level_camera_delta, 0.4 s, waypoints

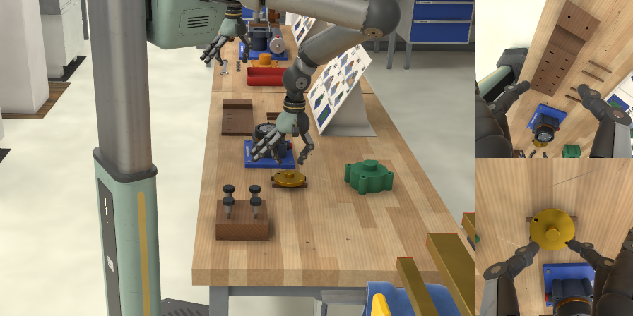R 156 730 1619, -3 100 0, -100 -3 -7, 41, tips 0 -31 145, 23 101 130, 0 28 146, -23 102 129. L -8 588 2136, 0 100 0, 93 0 37, 69, tips 0 44 145, 23 -102 129, 0 -42 147, -23 -102 129. Base. Camera 806, 1 41 91, 100 -1 0

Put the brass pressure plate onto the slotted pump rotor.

R500536501500500500501t500500500i500502499m500501500r500500500 L501500499500500500501t500500499i500500500m500500500r500500499 B500500500
